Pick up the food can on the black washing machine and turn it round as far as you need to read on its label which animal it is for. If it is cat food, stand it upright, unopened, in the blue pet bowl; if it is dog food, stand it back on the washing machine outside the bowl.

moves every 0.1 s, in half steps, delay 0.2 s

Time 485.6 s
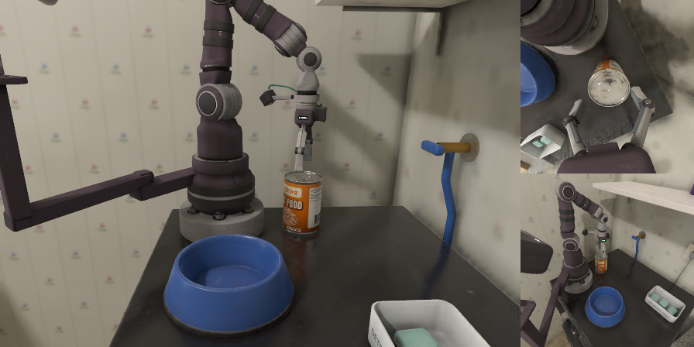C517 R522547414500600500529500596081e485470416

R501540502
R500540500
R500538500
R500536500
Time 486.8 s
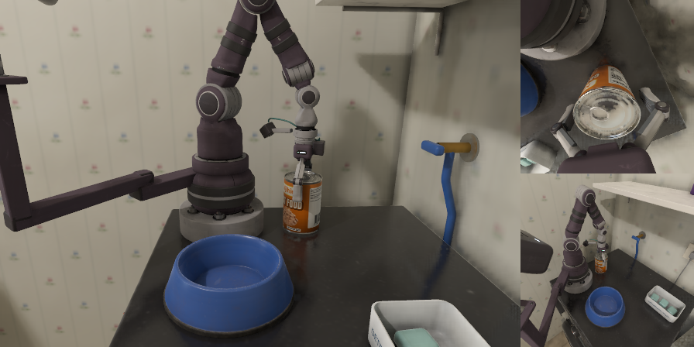C517 R522562415500600500529500596092e499473410

R500500500500500500460
R500500500500500500460
R500500500500500500460
R500500500500500500460
R500500500500500500460
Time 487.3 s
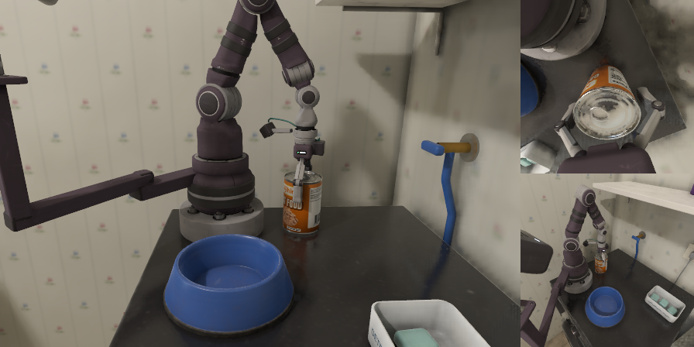C517 R522562415500600500529500596079e499473410

R500500500500500500490
R500500500500500500490
R500500500500500500490
hold
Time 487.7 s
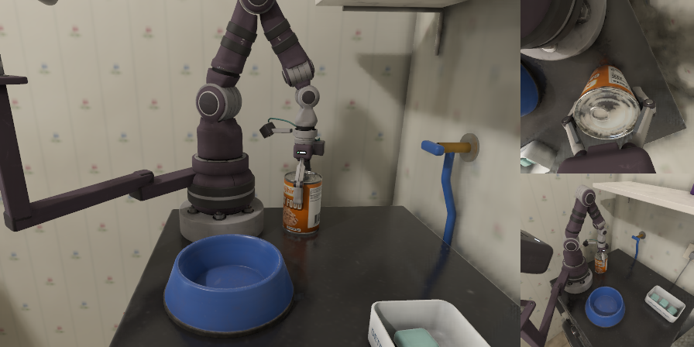C517 R522562415500600500529500596074e499473410

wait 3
R500498500
R500496500
R500492500
R500486500
R500484500
R500484500
R500482500
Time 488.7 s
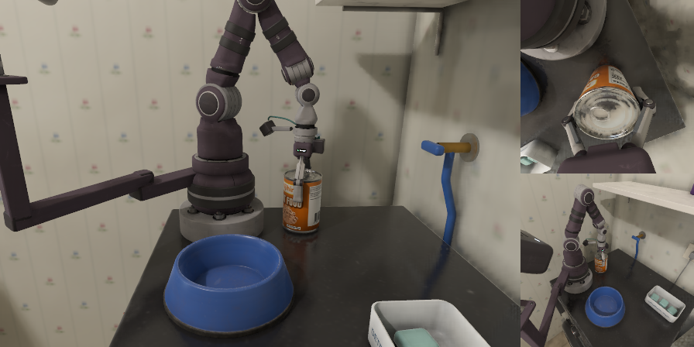C517 R522560415500600500529500596074e497472410

R500482500
R500486500
R500490500
hold
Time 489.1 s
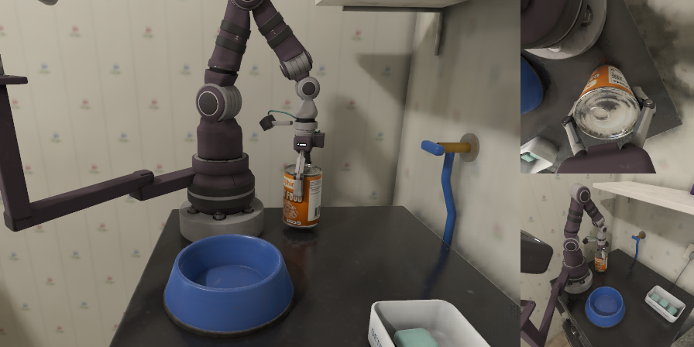C517 R522558415500600500529500596074e495471411

hold
R500496500
hold
hold
R502494499
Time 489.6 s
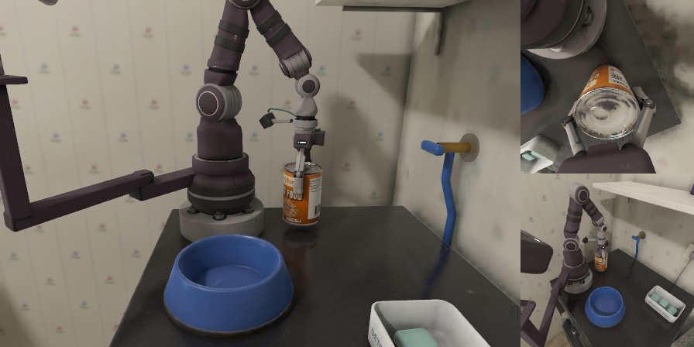C517 R522557415500600500529500596074e494471412

R503490497500498500500
R504484492
R505482490
R506480487500496500500
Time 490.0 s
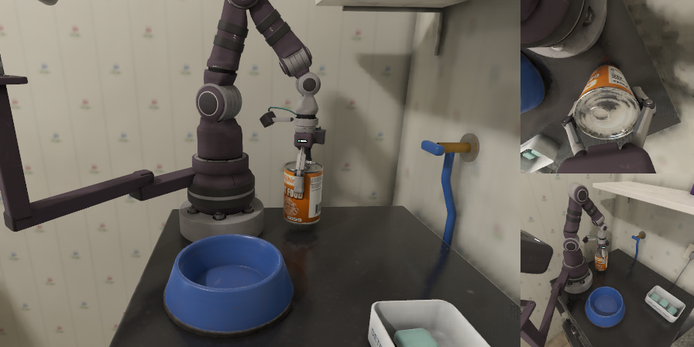C517 R522556415500600500529500596074e493471412

R505478483
R503478480500494500500
R502478476500494500500
R502478471500492500500
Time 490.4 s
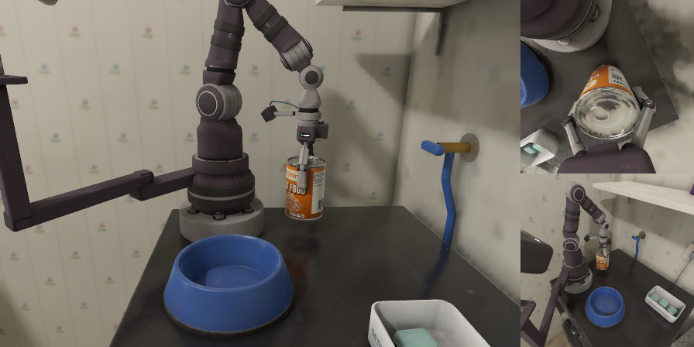C517 R523553412500600500527500596074e491470413

R502478470500492500500
R500480466500492500500
R498482465500490500500
R494484462500490500500
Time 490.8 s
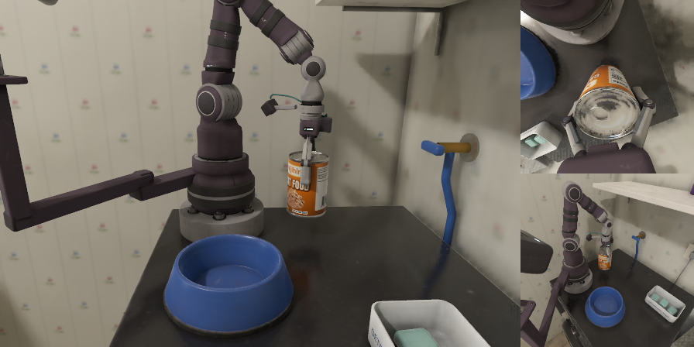C517 R523549406500600500521500598074e488470413

R492482460500490500500
R487484458500490500500
R486484456499488498500
R481486456497488499500
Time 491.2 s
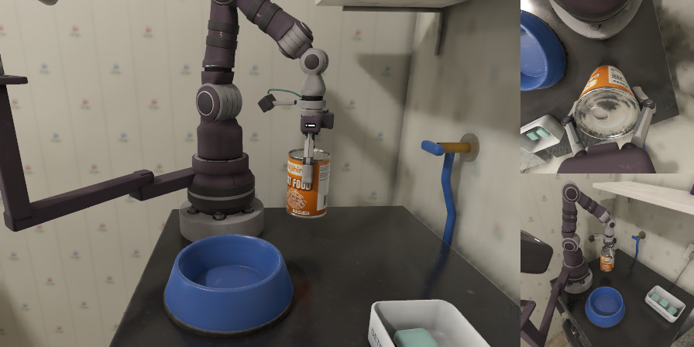C517 R522546400500600501516499599074e487470413

R479488454498488501500
R476490453498488501500
R476492453500488500500
R474492454500488500500
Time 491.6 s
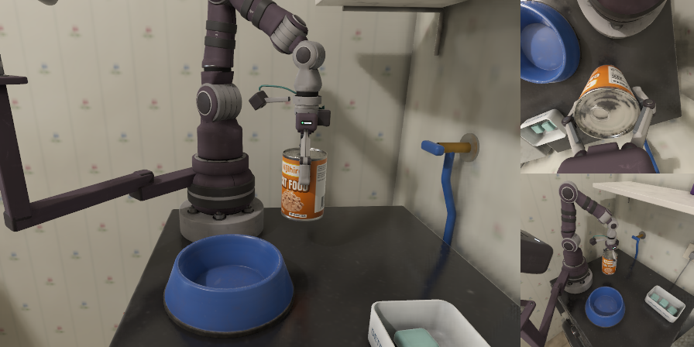C517 R518544391500600500508500600074e485470413

R472492453500488500500
R471492455500490500500
R469492456498490501500
R468492459498490501500
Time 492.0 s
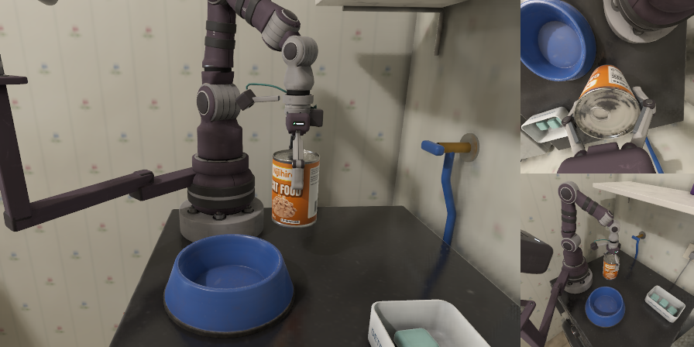C517 R514543384500600501501499600074e485470412

R466492461498490501500
R466494461500490500500
R467496463501490502500
R465498464501490502500
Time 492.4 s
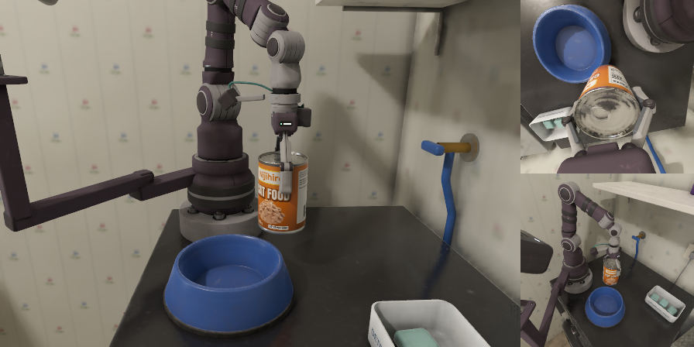C517 R508542377500600500495500600074e485470410

R466500466500490500500
R465500468498492501500
R468500471498492501500
R469500473500494500500
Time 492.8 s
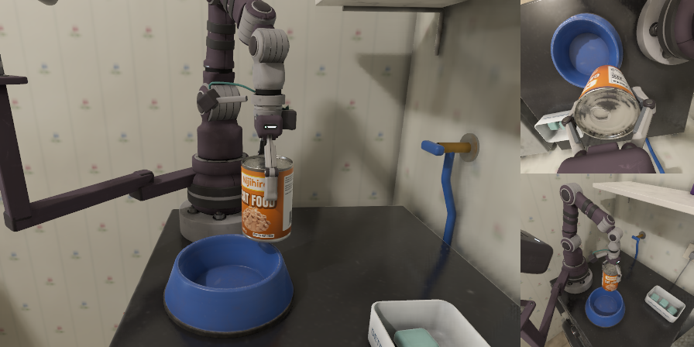C517 R502542369500600500488500599074e485470407

R471502474500494500500
R473502478500494500500
R475504479498494501500
R477504483
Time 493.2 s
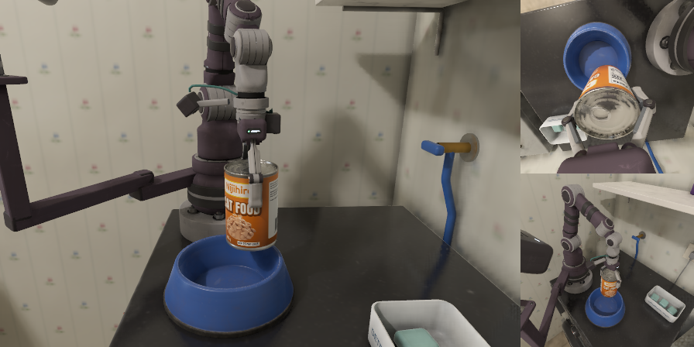C517 R496543365500600500484500599074e485471404

R477506483500496500500
R480506486
R481506490
R485506493500498500500
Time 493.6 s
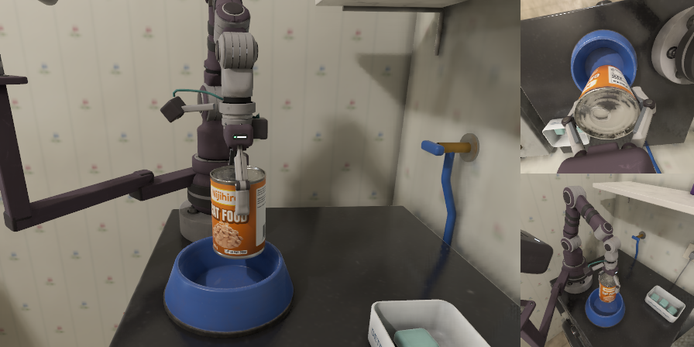C517 R492544362500600500482500598074e485471402

R490506495
hold
R497500499
hold
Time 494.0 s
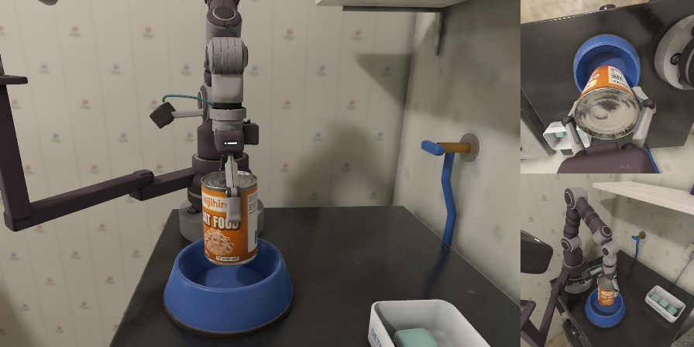C517 R490546361500600500481500598074e485472400

hold
R500498500
hold
R500502500
R501506502
R501514502
R501520502
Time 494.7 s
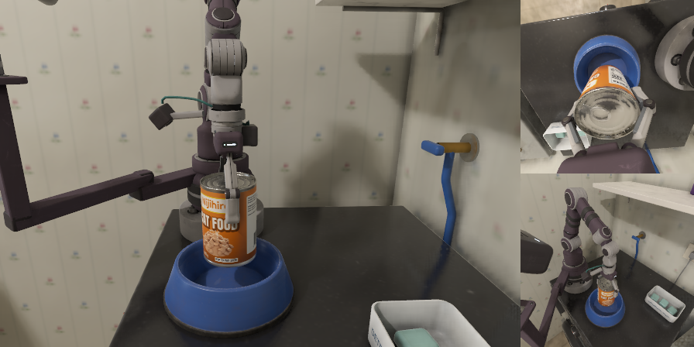C517 R490546361500600500481500598074e485472400

R500526500
R498528501
R498530501
R500528500
